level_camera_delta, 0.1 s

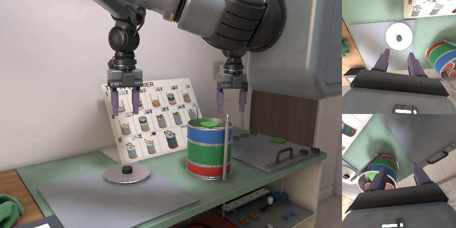R 212 219 1031, 0 100 0, 99 0 17, 69. L -134 198 887, 0 100 0, 92 0 38, 50. Base. Camera 414, 0 23 97, 100 -1 0

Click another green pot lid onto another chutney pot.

R535512529500488500500 L500499500500500500500 B500500500
